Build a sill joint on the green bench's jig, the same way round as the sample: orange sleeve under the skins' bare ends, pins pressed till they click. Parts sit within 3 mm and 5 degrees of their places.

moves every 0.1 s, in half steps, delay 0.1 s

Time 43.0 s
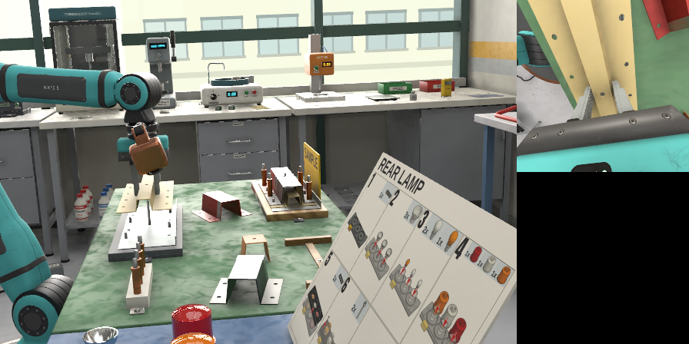C512 R434586603501600499599499511034

R499526499
R499516499
hold
hold
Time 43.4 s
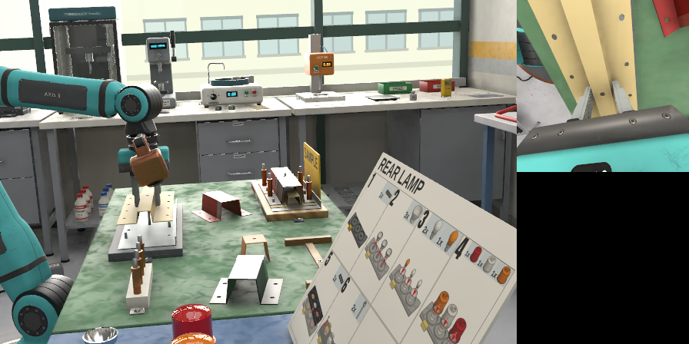C512 R434591602501600499599499512034

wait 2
R499496501
R499498501
R499500499
R499502499
hold
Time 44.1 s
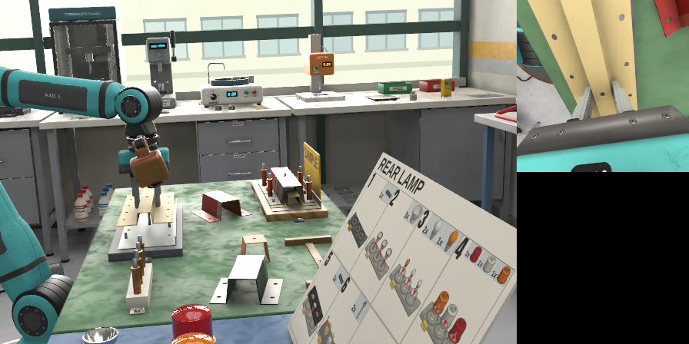C512 R434592602501600499599499512034

R499500501
R499498501
R500500500
R500500500
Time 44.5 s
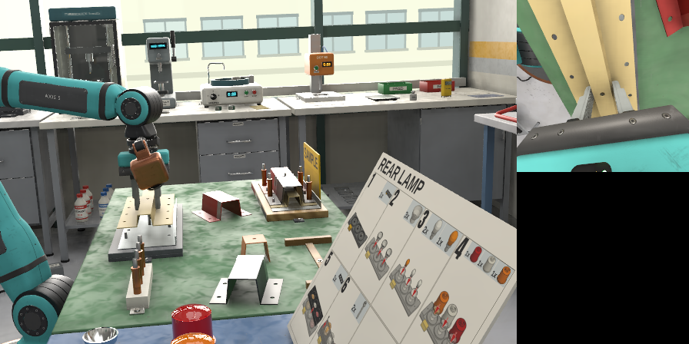C512 R434592602501600499599499512034

R500500500
R497500500
R497500500
R497502500
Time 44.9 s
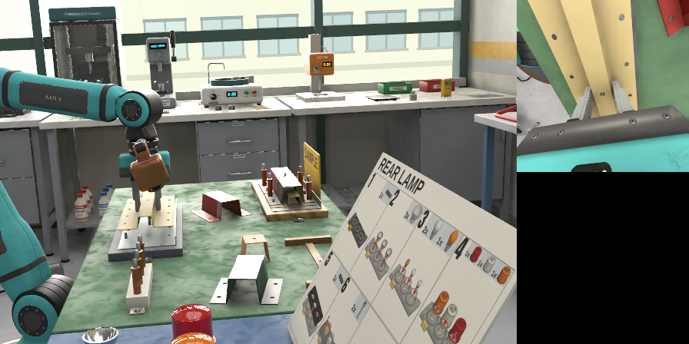C512 R434594602501600499599499512034

R499504501
R499506501
R499506501
R499504501
